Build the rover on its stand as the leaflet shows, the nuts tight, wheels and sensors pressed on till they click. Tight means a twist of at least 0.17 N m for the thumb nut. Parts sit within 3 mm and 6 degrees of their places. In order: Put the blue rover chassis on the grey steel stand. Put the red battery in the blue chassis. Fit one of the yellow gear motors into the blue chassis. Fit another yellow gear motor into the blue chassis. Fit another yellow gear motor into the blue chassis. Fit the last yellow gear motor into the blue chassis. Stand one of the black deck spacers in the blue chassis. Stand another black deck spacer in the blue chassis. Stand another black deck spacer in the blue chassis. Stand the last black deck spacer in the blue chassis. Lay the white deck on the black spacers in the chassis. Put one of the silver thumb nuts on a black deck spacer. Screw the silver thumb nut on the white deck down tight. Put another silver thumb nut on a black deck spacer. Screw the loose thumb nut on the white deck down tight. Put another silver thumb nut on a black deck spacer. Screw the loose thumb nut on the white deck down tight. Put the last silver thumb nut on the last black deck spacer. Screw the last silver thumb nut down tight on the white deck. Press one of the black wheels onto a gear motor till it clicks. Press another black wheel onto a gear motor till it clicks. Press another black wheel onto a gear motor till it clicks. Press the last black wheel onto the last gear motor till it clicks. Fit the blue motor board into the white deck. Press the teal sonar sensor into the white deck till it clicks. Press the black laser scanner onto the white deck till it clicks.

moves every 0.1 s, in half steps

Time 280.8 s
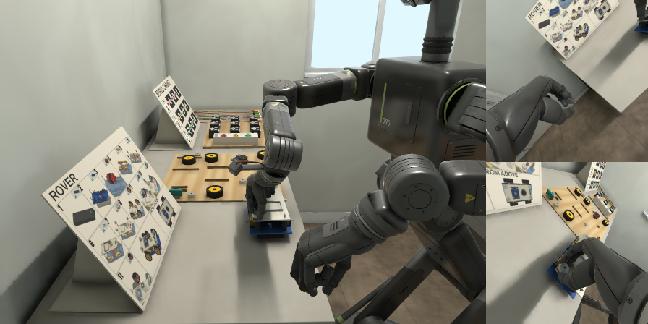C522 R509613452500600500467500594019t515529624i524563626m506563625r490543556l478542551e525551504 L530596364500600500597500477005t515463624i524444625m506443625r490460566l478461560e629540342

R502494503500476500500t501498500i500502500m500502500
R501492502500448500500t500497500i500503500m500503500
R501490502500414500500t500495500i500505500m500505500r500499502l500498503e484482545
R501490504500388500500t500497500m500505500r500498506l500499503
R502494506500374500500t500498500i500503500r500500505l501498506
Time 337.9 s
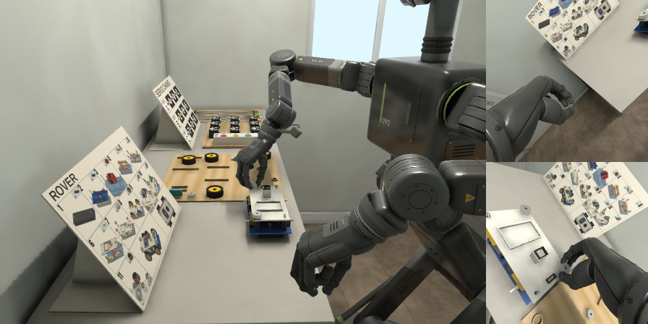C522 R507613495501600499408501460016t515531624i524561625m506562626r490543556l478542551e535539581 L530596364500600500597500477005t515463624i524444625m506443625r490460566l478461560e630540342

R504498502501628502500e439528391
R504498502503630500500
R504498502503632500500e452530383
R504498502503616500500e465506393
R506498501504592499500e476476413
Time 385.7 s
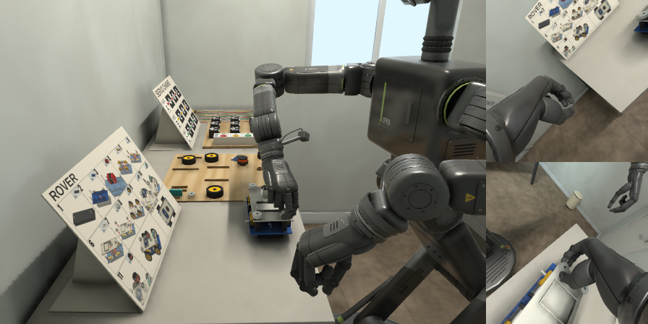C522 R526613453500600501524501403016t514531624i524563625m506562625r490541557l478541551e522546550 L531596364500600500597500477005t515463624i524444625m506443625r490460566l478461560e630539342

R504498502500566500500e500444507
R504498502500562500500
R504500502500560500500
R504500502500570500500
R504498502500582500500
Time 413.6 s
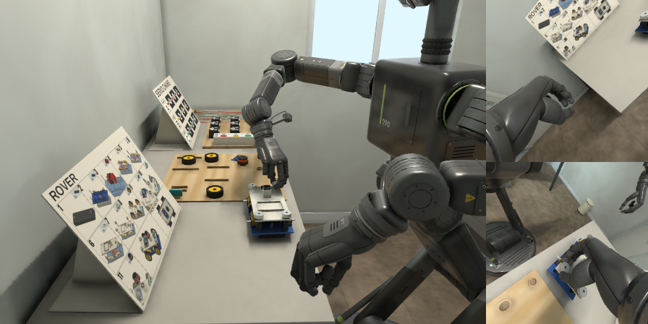C522 R524613497500600502536502407016t514532624i524563625m506563625r490543556l478542551e538538585 L531596364500600500597500477005t515463624i524444625m506443625r490460566l478461560e630540342

R501496502498576501500e526462523
R501498502498568501500
R501496502498562501500e511458504
R503496500500556500500
R503496500500556500500
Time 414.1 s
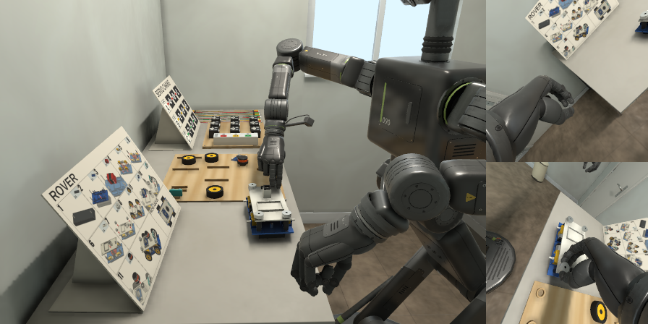C522 R525612497500600501479501402016t515532624i524563625m506563625r490543556l478542551e542529588 L531596364500600500597500477005t515463624i524444625m506443625r490460566l478461560e630540342

R503498500500562500500
R501498502500572500500
R501498502500580500500
R500498500498592501500e472544471
R500498500500608503500
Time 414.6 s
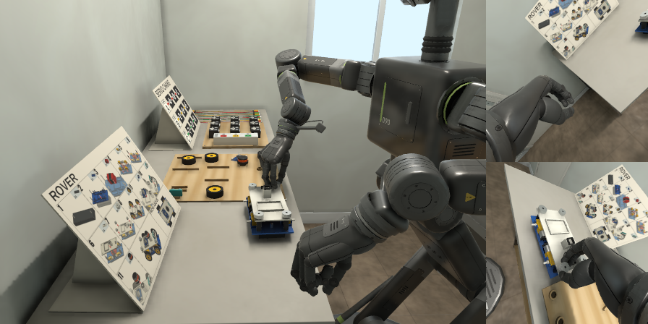C522 R525613497501600501426501433016t515532624i524563625m506563625r490543556l478542551e541539588 L531596364500600500597500477005t515463624i524444625m506443625r490460566l478461560e630540342

R500496500500616503500e431536407
R499496498501620502500
R499498498501620502500e432540376
R500500500502620499500e444520372
R501498502503606500500e456488385
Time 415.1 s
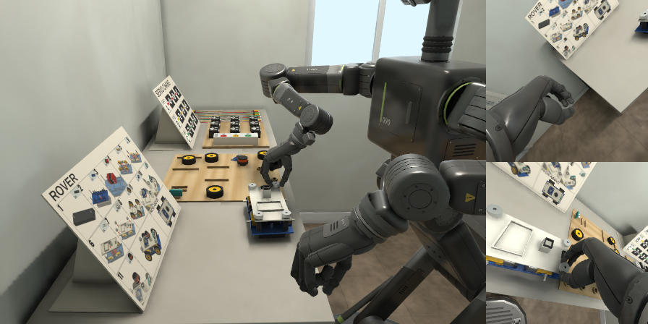C522 R525613496500600499401500517016t515532624i524563625m506563625r490543556l478542551e526548563 L531596364500600500597500477005t515463624i524444625m506443625r490460566l478461560e630540342

R501496502503584500500e470466412
R500496503503554500500
Re494484472
hold
R501496504502502499500
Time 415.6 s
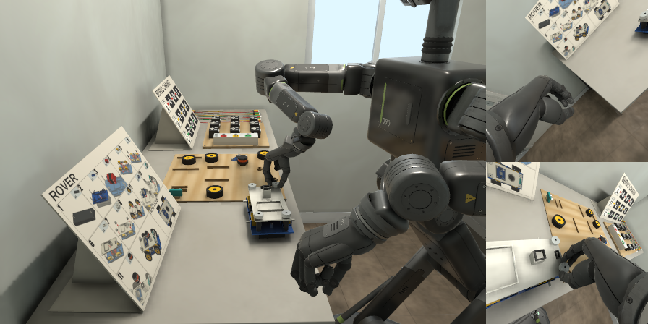C522 R525613496499600500423500563016t515532624i524563625m506563625r490543556l478542551e522543551 L531596364500600500597500477005t515463624i524444625m506443625r490460566l478461560e630540342

hold
hold
Rt502510497i499494498m500495498
R501496502t501503499i500498499m500499499e500488493
Rt500499500i500501500m500501500e498478491
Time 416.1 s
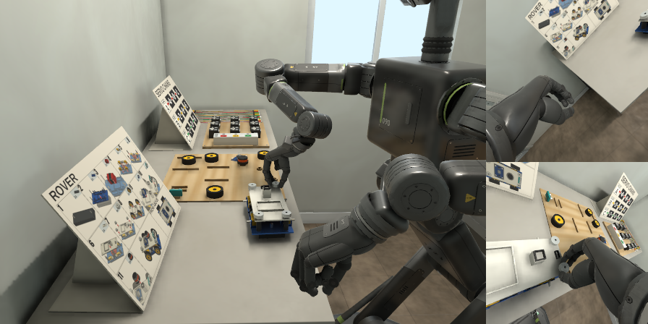C522 R525612496500600500423500564017t515531624i524564625m506563625r490543556l478542551e522543550 L531596364500600500597500477005t515463624i524444625m506443625r490460566l478461560e630540342

R501494502500496500500t500499500i500502500m500502500
R501494502500474500500t500498500i500502500m500502500e503478510
R500492503500448500500t500498500i500503500m500502500
R501492504500414500500t500494500i500505500m500505500r500499502l500499501
R501494504499388498500r500498504l501498503
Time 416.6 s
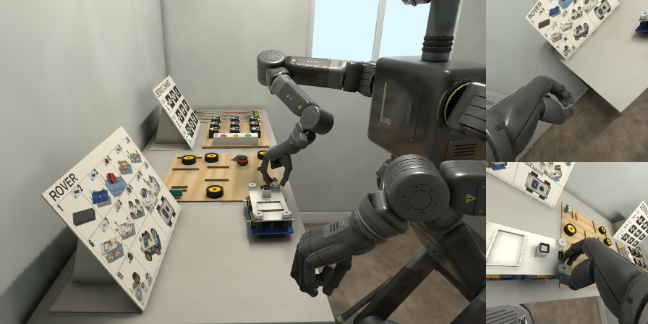C522 R525611496500600501404500526027t515526625i524569625m506568625r490542557l478541552e523536556 L531596364500600500597500477005t515463624i524444625m506443625r490460566l478461560e629539342

R501494504499374498500i500502500r501497505l501498506
R502496506500370500500r500499506l500500504e570468630
R502496503500372500500l500499502
R501498502499380498500r500500504l500500502e566464583
R498496501497406500500r500500502
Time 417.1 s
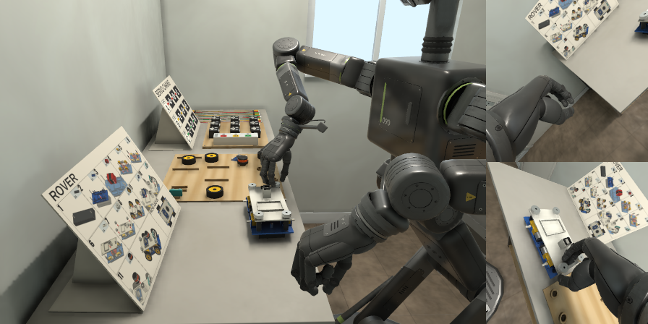C522 R525611497500600502424502435031t515524624i524570625m506570625r490541564l478540557e538528583 L531596364500600500597500477005t515463624i524444625m506443625r490460566l478461560e630540342

R498496501496432501500r500500502
R498498501497452500500l501500501e509458495
R498500501499458498500
R500498503499460498500e498450474
R500498503499460498500l500499501e498472481
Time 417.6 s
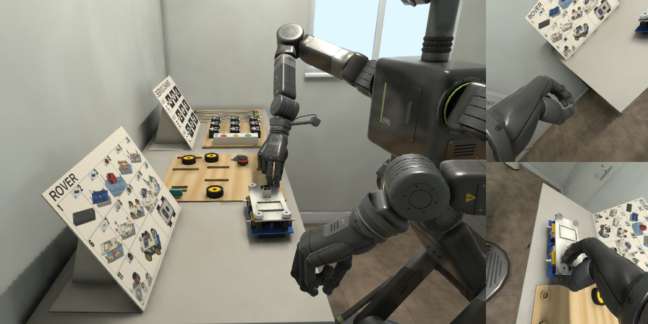C522 R525611497500600500465500406031t515524625i524570625m506570625r490541566l479540559e541517583 L531596364500600500597500477005t515463624i524444625m506443625r490460566l478461560e630540342

R500498503500460500500e498490491
R497500502500460500500e496506498
R498500501500460500500e497528510
R500500500500462500500
R501498502500460500500e502562529
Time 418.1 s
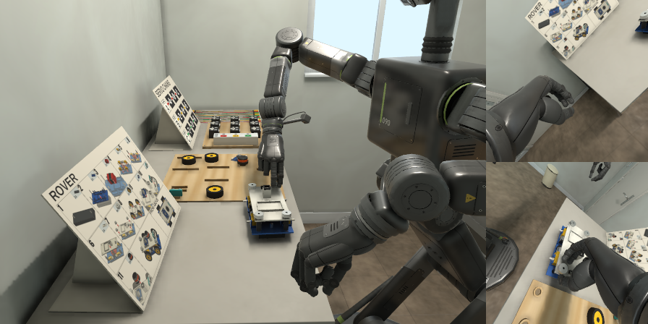C522 R524611496500600501497501400031t515524625i524570625m506570625r490540566l478539559e541520583 L531596364500600500597500477005t515463624i524444625m506443625r490460566l478461560e630540342

R501498502500460500500e499564521
R500498503500460500500e498562517
R500500503500440500500e486568498
R498500501500412500500
R500500500499388498500
